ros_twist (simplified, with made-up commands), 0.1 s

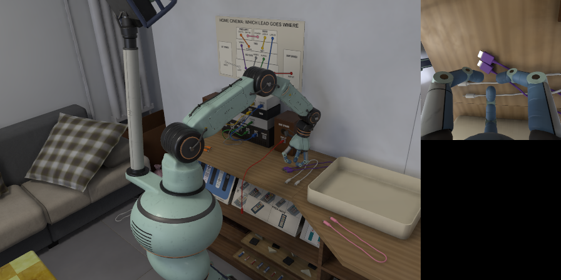R 538 -101 42, -18 16 -97, 75 -62 -24, 23, tips 0 -22 133, 16 9 132, -16 9 132. Base. Camera -715 -866 923, 61 65 -45, 70 -71 -7

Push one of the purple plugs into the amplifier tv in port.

twist: {linear: {x: 0.000, y: 0.000, z: 0.000}, angular: {x: 0.00, y: 0.00, z: 0.00}}
gripper: {position: 0.020}
thumb: {thumb_x: 0.000, thumb_y: 0.004, thumb_z: -0.010}
index: {index_x: -0.022, index_y: -0.012, index_z: -0.011}
middle: {middle_x: 0.023, middle_y: -0.012, middle_z: -0.011}
cmd_vel: {linear: {x: 0.000, y: 0.000}, angular: {z: 0.00}}
